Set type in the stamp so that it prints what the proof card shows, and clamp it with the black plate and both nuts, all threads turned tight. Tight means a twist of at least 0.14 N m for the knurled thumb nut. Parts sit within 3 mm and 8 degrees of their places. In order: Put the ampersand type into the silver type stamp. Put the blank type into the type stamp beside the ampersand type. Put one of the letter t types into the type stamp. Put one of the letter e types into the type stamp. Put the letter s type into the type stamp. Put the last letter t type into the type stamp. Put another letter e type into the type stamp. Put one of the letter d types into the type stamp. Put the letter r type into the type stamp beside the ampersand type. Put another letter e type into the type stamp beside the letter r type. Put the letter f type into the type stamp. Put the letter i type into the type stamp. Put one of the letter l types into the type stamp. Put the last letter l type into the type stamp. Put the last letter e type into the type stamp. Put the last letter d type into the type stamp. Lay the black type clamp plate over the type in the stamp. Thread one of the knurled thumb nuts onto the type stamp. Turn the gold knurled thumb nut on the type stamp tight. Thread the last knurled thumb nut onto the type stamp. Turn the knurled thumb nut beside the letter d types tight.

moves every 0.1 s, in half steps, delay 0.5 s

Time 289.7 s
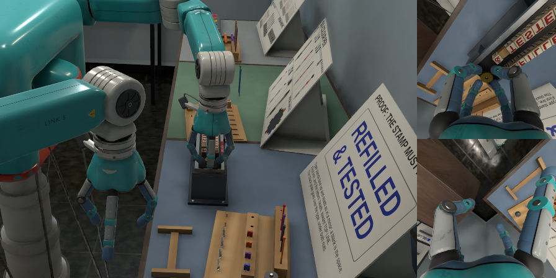C529 R467623407500600500600500500057t500465623i596500609m500535623r405500610e413570359 L504642486500600500498500600023t500518623i519500623m500481623r481500623e482576553

L498496500500618500500t500489495i487500493m500515493r512500493
L498496500500618498500t500491496i489500495m500513494r511500494
L496496499500620498500t500492496i491500496r510500495
L496496501500620500500i490500495
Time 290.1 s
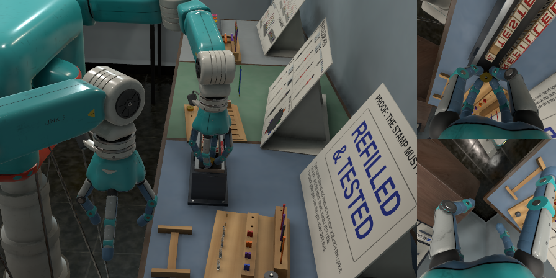C529 R467623407500600500600500500057t500465623i596500609m500535623r405500610e413570359 L504642486500600500544500590019t500516624i517500623m500483624r484500624e482577554

L498496502500620500500i491500496
L498496502500620500500t500491496i489500495m500513494r511500495
L498496502500620500500t500490495i488500494m500515493r513500494
L498496502500620500500t500489494i487500493m500516491r514500492
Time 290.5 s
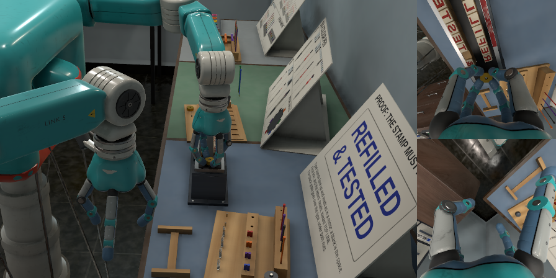C529 R467624407500600500600500500057t500465623i596500609m500535623r405500610e413570359 L504642486500600500597500522017t500515623i515500623m500484623r485500623e483578554

L498496502500618500500m500516492
L498496502500618500500r514500493
L497494504500620500500
L497494504500620500500
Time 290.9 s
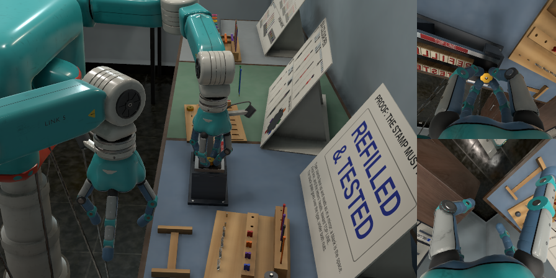C529 R467624407500600500600500500057t500465623i596500609m500535623r405500610e413570359 L504642486500600500585500447017t500515623i515500622m500484623r484500623e483579554

L498496502500620500500
L498496502500620500500
L500496502500618500500
L500496502500620500500
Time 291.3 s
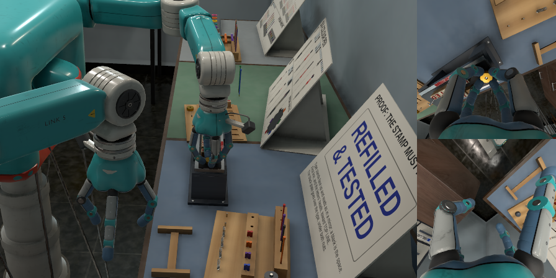C529 R467624407500600500600500500057t500465623i596500609m500535623r405500610e413570359 L504642485500600500512500401017t500515623i515500622m500484623r485500622e483580554

L500496502498620500500
L500496502498618500500
L500496500500618500500
L498496500500618500500
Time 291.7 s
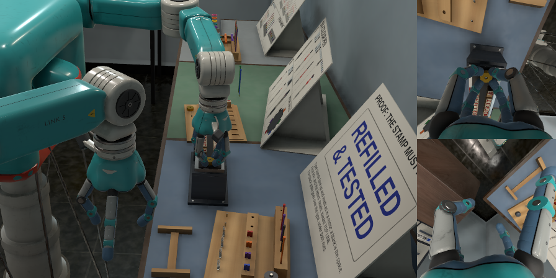C529 R467623407500600500600500500057t500465623i596500609m500535623r405500610e413570359 L504642486500600500423500437017t500515623i515500622m500484623r485500622e483582554

L498496500500620500500
L498496500500620500500
L498494500500612500500
L498494500500570500500
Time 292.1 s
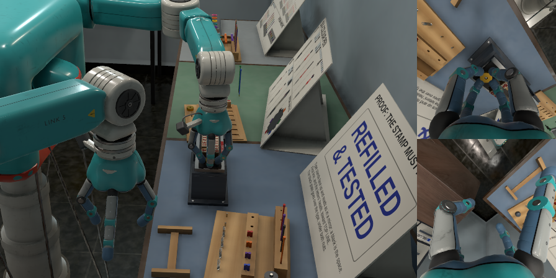C529 R467623407500600500600500500057t500465623i596500609m500535623r405500610e413570359 L504642486500600500402500520017t500515623i515500622m500484623r485500622e483582555

Lt500492496i491500496m500511494r509500495
hold
Lm500512494
Lt500492497r509500496
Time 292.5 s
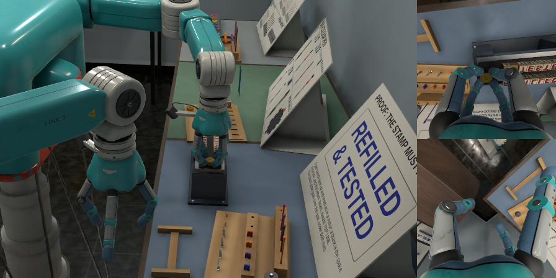C529 R467623407500600500600500500057t500465623i596500609m500535623r405500610e413570359 L504642486499600500453500588017t500515623i515500622m500484623r485500622e483583555

hold
hold
L498494500
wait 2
L496492499t500496498i495500498m500506497r505500498
L496490501500492500500t500500499i499500500m500501500r501500500
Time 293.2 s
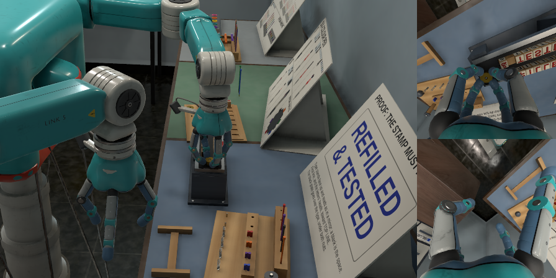C529 R467623407500600500600500500057t500465623i596500609m500535623r405500610e413570359 L504642486499600500462499593017t500515624i515500622m500484623r484500623e483583554

L498486502500468500500t500502500i502500500m500499500r499500500
L498484500500440498500t500503500i503500500m500498500r497500500
L498488500500414498500t500504500i504500499m500497499r496500499
L500494500500394500500t500504500i502500500r497500500
L500496502500382500500i502500500m500498500
L498496502500380500500i501500501
L498496502500382500500
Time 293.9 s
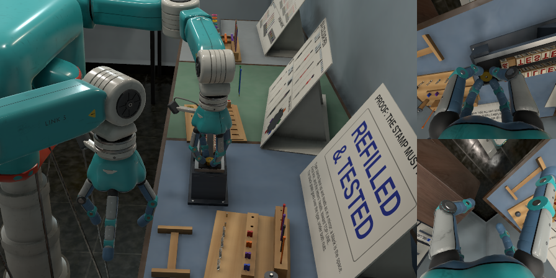C529 R467623407500600500600500500057t500465623i596500609m500535623r405500610e413570359 L504640486500600500442500581021t500517624i517500623m500483623r483500623e483581555

L498496500500382500500
L500496500500380500500
L498496500500382500500
L498496500500382498500
